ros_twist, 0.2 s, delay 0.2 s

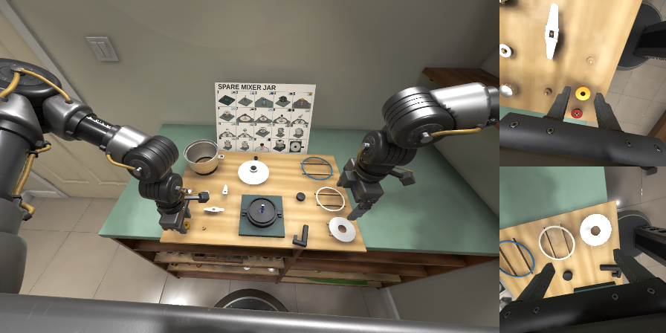R 420 -267 145, 0 0 -100, -100 -1 0, 102. L 362 226 49, -1 0 -100, -100 -1 1, 42. Base. Camera 128 4 616, 65 3 -76, 5 -100 0

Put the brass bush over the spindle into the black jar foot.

right_twist: {linear: {x: 0.000, y: 0.000, z: 0.000}, angular: {x: 0.00, y: 0.00, z: 0.00}}
right_gripper: {position: 0.102}
left_twist: {linear: {x: 0.004, y: -0.001, z: -0.002}, angular: {x: 0.00, y: 0.00, z: 0.00}}
left_gripper: {position: 0.042}
cmd_vel: {linear: {x: 0.000, y: 0.000}, angular: {z: 0.00}}
